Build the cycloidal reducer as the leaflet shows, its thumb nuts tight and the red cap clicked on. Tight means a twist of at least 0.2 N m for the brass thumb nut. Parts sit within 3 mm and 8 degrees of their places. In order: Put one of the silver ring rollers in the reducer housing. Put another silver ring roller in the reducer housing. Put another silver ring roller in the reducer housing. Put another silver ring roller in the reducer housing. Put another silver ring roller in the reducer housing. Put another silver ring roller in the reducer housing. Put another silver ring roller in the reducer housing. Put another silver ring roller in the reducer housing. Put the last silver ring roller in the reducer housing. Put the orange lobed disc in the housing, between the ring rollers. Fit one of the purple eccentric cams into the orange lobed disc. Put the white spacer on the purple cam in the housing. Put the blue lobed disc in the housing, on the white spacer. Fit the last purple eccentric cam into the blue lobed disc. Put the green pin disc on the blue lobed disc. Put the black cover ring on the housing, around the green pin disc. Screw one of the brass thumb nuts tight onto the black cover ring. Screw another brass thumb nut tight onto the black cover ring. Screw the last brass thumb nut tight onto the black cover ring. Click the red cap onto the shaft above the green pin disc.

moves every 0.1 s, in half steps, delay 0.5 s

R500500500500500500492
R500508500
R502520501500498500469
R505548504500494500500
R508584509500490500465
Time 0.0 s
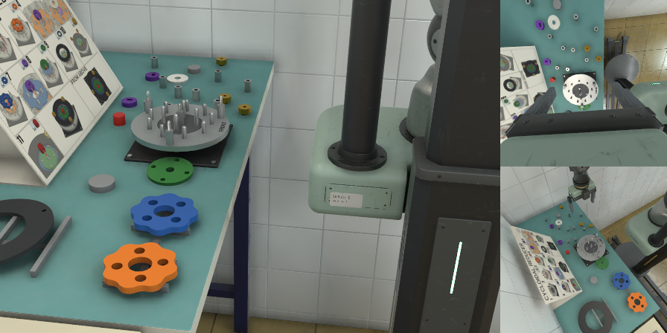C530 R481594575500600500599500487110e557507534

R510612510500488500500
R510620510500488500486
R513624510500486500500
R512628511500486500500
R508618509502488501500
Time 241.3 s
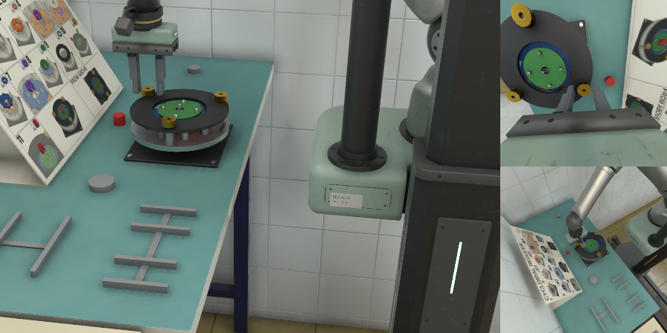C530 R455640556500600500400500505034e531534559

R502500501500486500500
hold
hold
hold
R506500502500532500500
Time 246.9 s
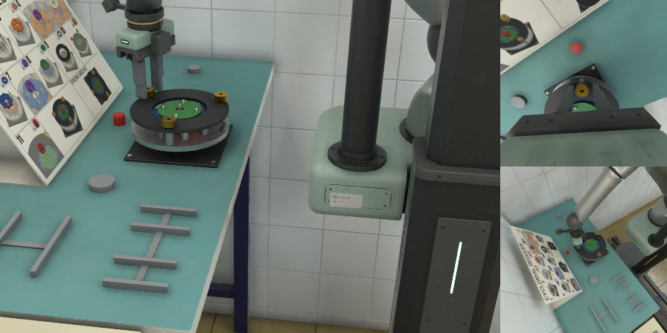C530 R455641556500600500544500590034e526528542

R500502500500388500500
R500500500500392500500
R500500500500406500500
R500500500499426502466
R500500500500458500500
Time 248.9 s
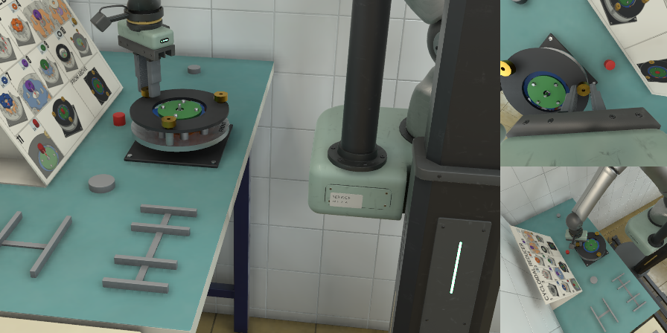C530 R455641556500600500438500579023e530531553

R499502502500612500500
R499502502500614500500
R500502503501614498500
R500502503501612498500
R502502504501612498500
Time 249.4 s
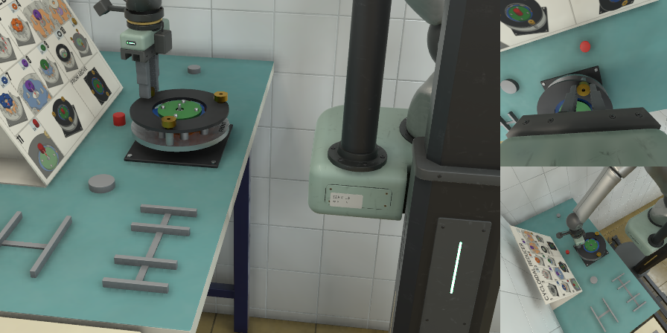C530 R455641555500600500541500591023e526528543

R504502505501614498500
R504502505501614498500
R505502504501614498500
R506502505501612498500
R508502503501598498500
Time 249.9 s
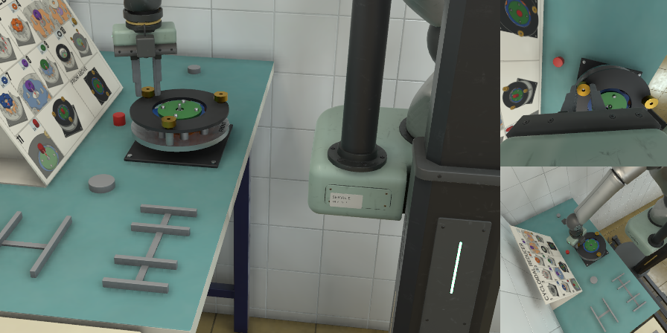C530 R454641555500600500600500508023e523527533

R506502502500582497500
R503502500500568497500
R503502500501558498500
R501500498501546498500
R500500500500536500500
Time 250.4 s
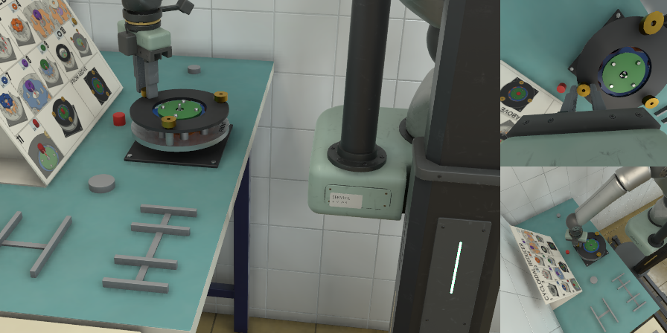C530 R454641556499600500556500417025e519527524

R500500500500526500500
R500500500500516500500
R500500500500510500500
hold
hold
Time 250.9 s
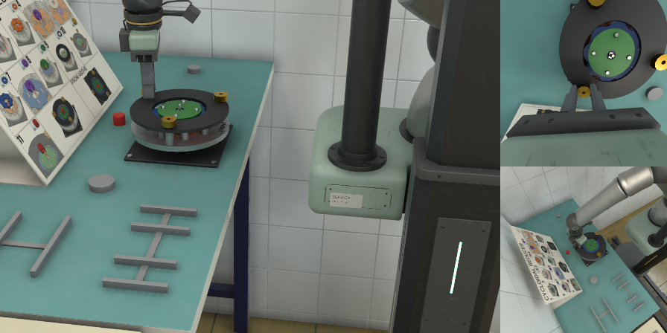C530 R455641556501600500504500400024e517528519

R500500500500502500511
hold
hold
hold
R500496500
R500486500
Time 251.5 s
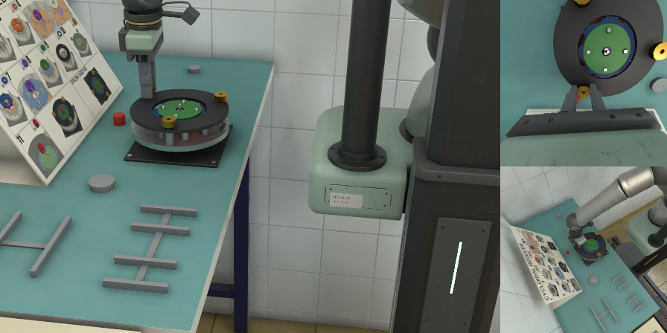C530 R455641556501600500494500400023e516528518

R500472503500494500500
R500458510500482500500
R500462523500458500500
R499484534500430500500
R494502541500410500500
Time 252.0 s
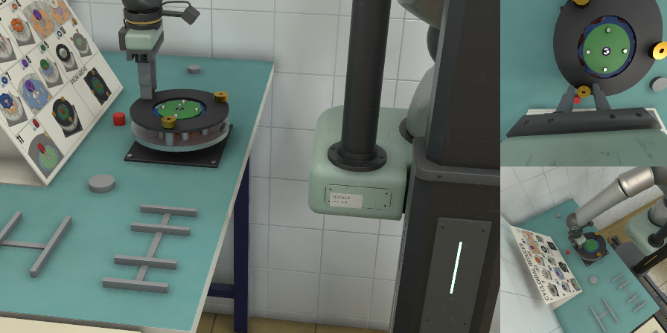C530 R455640556501600500494500400034e516528518

R491510538500402500500
R490512533500400500500
R485512526500398500500
R481512518499398502503
R479514512499400502500
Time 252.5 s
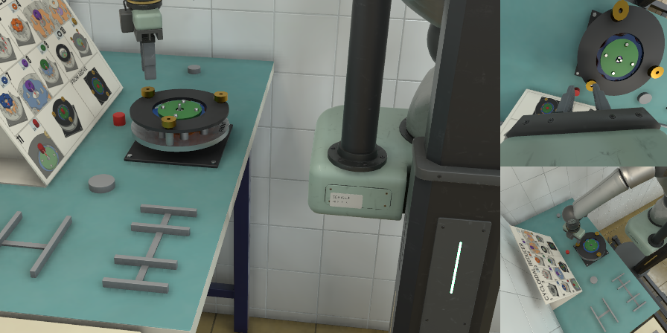C530 R454633561501600500534500406034e520525521

R476512505500400500500
R471512498500400500500
R467512490500400500500
R465512484500400500500
R466518479500408500500
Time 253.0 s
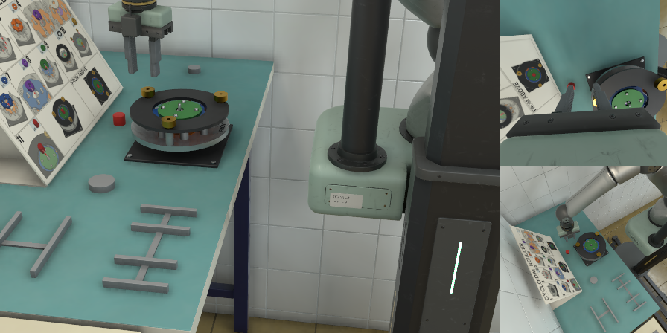C530 R450636569500600500597500474037e520529534

R469526482499424502500
R478536486499450502500
R490546493500476500500
R497544498
R500528500
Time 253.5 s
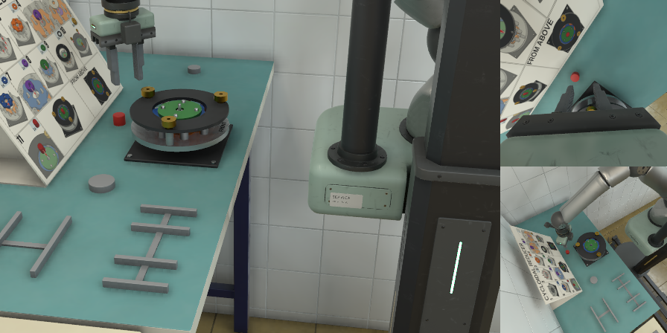C530 R442640566500600500577500564037e517536542

R500514500
R500506500
hold
hold
hold
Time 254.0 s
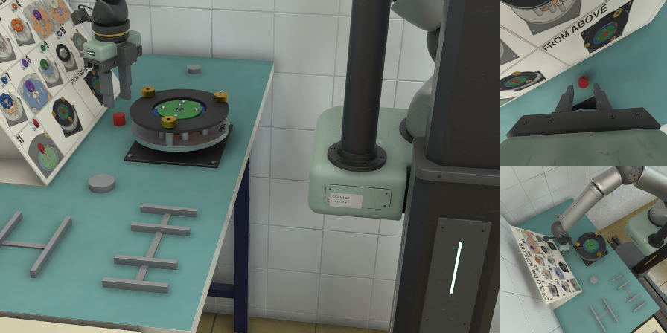C530 R438650564500600499553500585037e513544545

R500502500
R500508500
R501516498502498501500
R501522498
R501524498500500500500
R500526500
R498518499
